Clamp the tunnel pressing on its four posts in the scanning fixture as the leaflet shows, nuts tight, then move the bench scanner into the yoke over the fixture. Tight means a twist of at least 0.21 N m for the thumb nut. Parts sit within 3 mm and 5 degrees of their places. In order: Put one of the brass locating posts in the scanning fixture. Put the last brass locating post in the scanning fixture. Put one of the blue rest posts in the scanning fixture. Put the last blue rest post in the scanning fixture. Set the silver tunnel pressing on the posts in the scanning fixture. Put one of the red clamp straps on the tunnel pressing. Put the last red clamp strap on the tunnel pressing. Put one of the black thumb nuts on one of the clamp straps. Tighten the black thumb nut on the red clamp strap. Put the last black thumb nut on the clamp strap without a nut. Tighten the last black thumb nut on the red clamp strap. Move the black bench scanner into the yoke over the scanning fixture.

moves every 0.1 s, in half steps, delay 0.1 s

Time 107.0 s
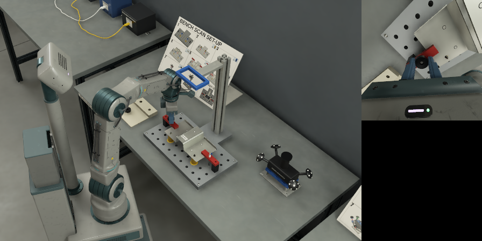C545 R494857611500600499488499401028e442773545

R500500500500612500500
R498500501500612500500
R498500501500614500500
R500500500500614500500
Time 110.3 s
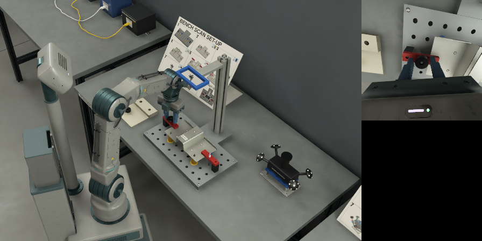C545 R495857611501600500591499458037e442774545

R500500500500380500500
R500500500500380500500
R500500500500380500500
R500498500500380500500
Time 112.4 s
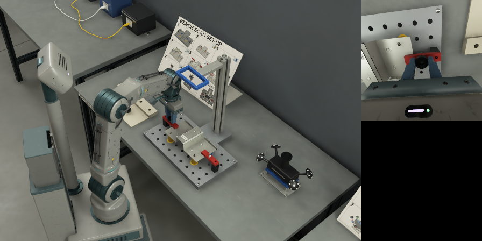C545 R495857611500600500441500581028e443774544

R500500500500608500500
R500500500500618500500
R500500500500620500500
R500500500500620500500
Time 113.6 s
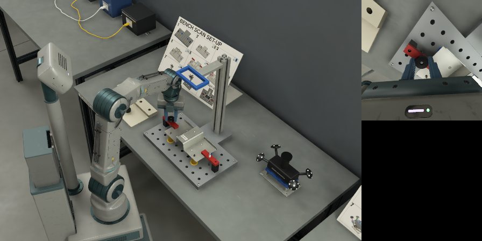C545 R495857611500600500594499466028e443774544

R500500500500622500500
R500500500500622500500
R500500500500620500500
R500500500500620500500
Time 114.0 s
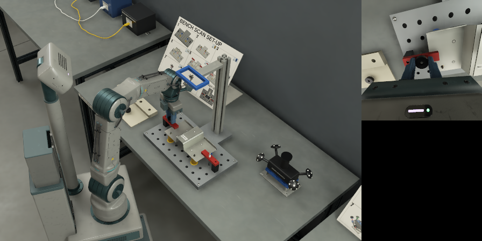C545 R494857611500600499533499406028e443774544

R500498500500620500500
R500500500500620500500
R500498500500620500500
R500498500500620500500
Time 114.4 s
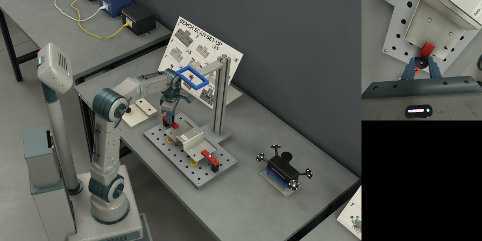C545 R495857611500600500448499414028e442774545

R500498500500620500500
R500498500500622500500
R500498500500622500500
R500498500500620500500
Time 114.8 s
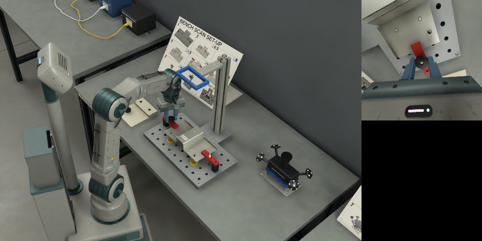C545 R495857611499600500401499486028e442774545

R500498500500594500500
R500498500500548500500
hold
hold
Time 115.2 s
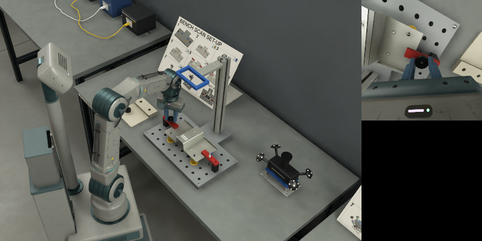C545 R495857611500600500408499539028e442774545

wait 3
R500496500
hold
hold
R500496500500500500515
R500496500500500500509
hold
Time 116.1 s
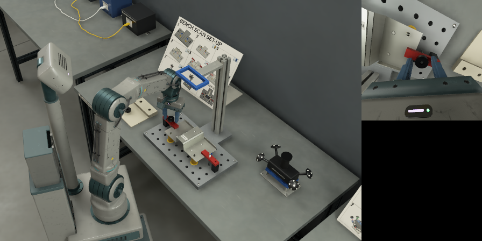C545 R495857611500600500408500539037e442774545

hold
R499502498500472500500
R499500498500426500500
R500500500500392500500
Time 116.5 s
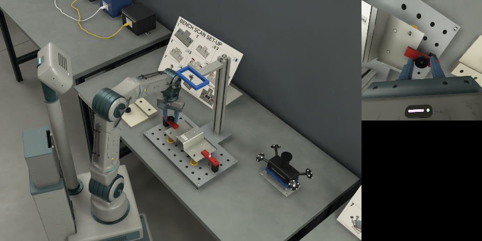C545 R495857611500600500401500516037e442773545

R500500500500382500500
R500500500500380500500
R502500499500380500500
R500500500500380500500
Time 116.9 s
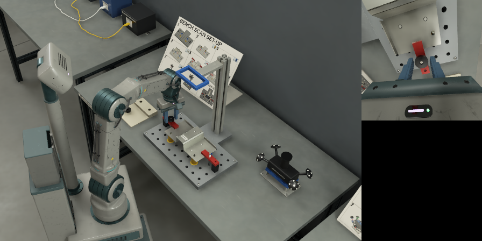C545 R495857611500600500425500434037e442773544

R500500500498380501500
R500498500498380501500
R500500500500380500500
R500500500500380500500
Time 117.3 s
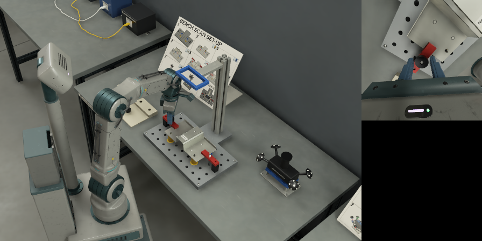C545 R495857611500600499503499400037e443774544

R500500500500378500500
R500500500500380500500
R499498498500380500500
R500498500500380500500
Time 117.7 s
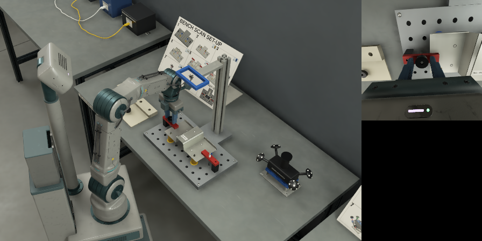C545 R494857611501600499580499439037e443774544

R500500500500380500500
R500500500500380500500e495500504
R500500500500380500500
R498500501500378500500
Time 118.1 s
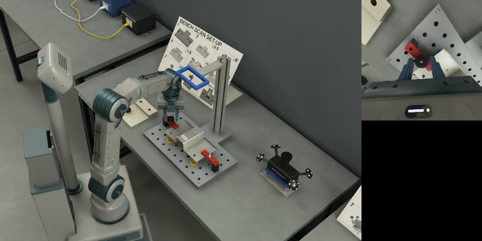C545 R494857611501600500597499523037e443774544

R502500499500380500500
R502500499500380500500
R500500500500380500500
R500500500500380500500
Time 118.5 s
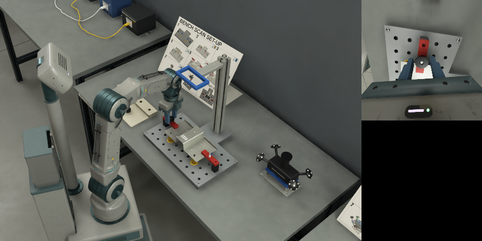C545 R495857611500600501543500590037e443774544

R500500500500380500500
R500500500502380499500
R500498500502378499500
R500498500500406500500
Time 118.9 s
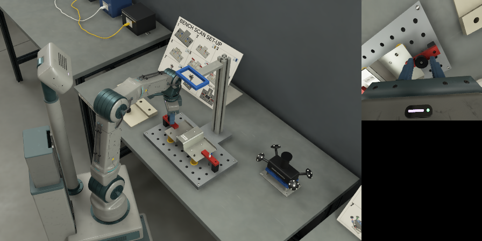C545 R495857611500600501457499590037e443774544

R500500500500454500500
R502500499500488500500
hold
R500500500
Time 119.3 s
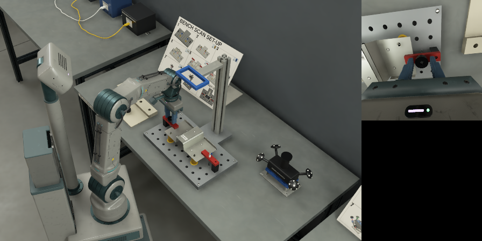C545 R495857611500600501440499580037e443774544

hold
hold
R500502500
hold
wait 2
